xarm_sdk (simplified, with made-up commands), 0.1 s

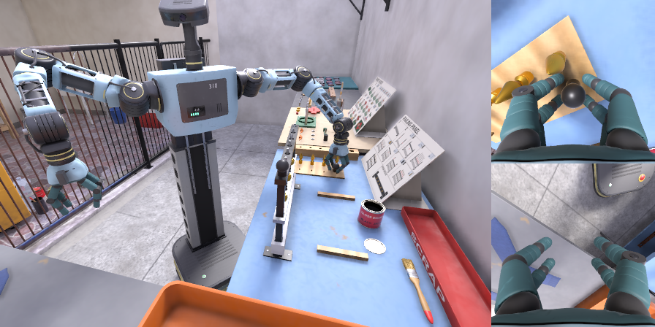R 272 -458 222, 0 0 -100, 18 98 0, 59, tips 19 -38 131, 19 37 131, -19 37 131, -19 -37 131. L 321 570 27, 0 0 -100, 97 23 0, 25, tips 18 20 131, 19 -20 131, -19 -21 131, -19 21 131. Base. Camera 970 -341 618, -76 45 -47, 53 85 -3
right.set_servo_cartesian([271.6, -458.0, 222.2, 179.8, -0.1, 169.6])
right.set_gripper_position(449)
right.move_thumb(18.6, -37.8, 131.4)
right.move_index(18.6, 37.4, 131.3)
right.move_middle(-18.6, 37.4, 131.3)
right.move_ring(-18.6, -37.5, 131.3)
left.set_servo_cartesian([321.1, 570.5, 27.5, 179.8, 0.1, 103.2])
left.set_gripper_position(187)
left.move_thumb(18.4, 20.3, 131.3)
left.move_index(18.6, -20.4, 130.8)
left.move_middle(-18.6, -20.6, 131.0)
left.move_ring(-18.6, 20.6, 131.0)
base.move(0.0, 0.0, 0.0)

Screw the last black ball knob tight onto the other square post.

right.set_servo_cartesian([271.6, -457.9, 222.2, 179.8, -0.1, 169.6])
right.set_gripper_position(451)
right.move_thumb(18.6, -38.0, 131.4)
right.move_index(18.6, 37.8, 131.3)
right.move_middle(-18.6, 37.8, 131.3)
right.move_ring(-18.6, -37.8, 131.3)
left.set_servo_cartesian([320.7, 569.9, 27.0, 179.8, 0.0, 103.1])
left.set_gripper_position(117)
left.move_thumb(18.4, 14.3, 131.3)
left.move_index(18.6, -17.0, 130.8)
left.move_middle(-18.6, -16.4, 131.0)
left.move_ring(-18.6, 16.2, 130.9)
base.move(0.0, 0.1, 0.0)
